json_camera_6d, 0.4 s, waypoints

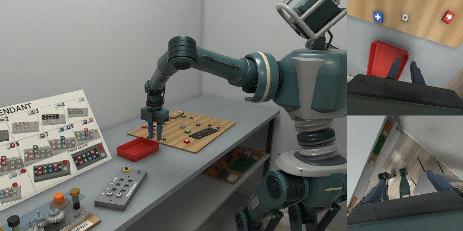R 661 -136 1455, 0 95 33, 98 -6 17, 110. L -77 88 1222, 0 95 32, 86 16 -48, 29. Base. Camera 549, 0 -95 -33
{"right": {"position": [0.661, -0.136, 1.455], "rotation": [-0.181, -0.320, 0.930, 0.984, -0.059, 0.171], "gripper": 0.110}, "left": {"position": [-0.077, 0.088, 1.222], "rotation": [0.508, -0.273, 0.817, 0.861, 0.160, -0.482], "gripper": 0.029}, "base": [0.000, 0.000, 0.000]}

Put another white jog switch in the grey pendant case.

{"right": {"position": [0.661, -0.136, 1.455], "rotation": [-0.181, -0.320, 0.930, 0.984, -0.058, 0.171], "gripper": 0.110}, "left": {"position": [-0.044, 0.061, 1.318], "rotation": [0.573, -0.258, 0.778, 0.820, 0.189, -0.541], "gripper": 0.029}, "base": [0.000, 0.000, 0.000]}
